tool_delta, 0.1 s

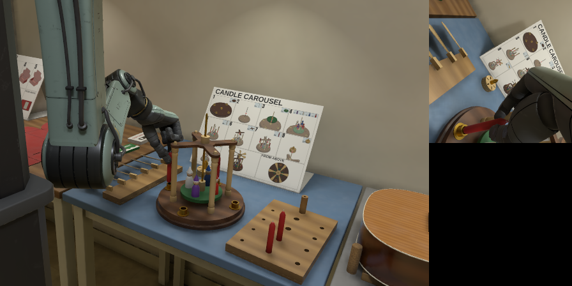R -101 390 964, 38 92 -7, 38 -9 92, 0, tips 20 44 148, 22 72 150, 8 54 75, -13 51 67. Base. Camera 527, 2 34 94, 100 -7 0

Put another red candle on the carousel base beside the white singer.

R500501501500500500500t501510497i501491497m500499501r500499501 B500500500
